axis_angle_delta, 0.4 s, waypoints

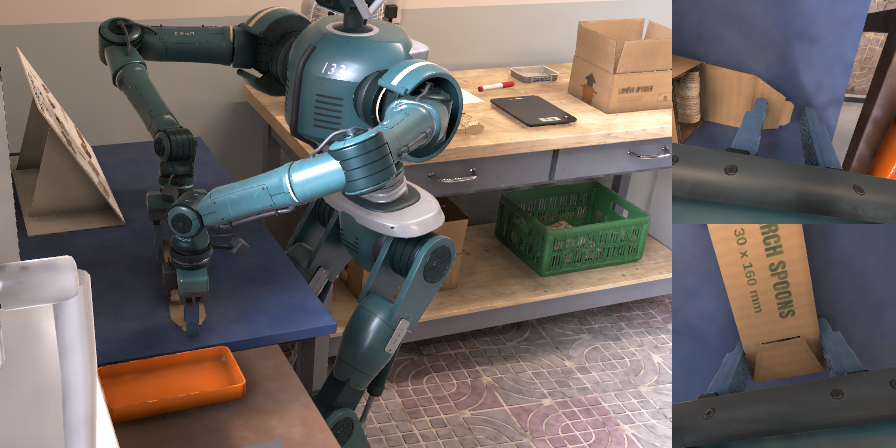R 387 -42 25, 11 23 -97, 90 -43 0, 61. L 482 158 15, -2 -4 -100, 43 90 -5, 34. Base. Camera 1181 1336 888, -58 -68 -44, -78 63 6

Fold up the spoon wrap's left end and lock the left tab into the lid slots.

right position: 0.0 0.0 0.0; rotation: 0.22 -0.59 0.77 0.1; gripper: 5.3
left position: -0.1 -0.7 -0.2; rotation: 0.96 -0.24 0.11 0.1; gripper: 4.2
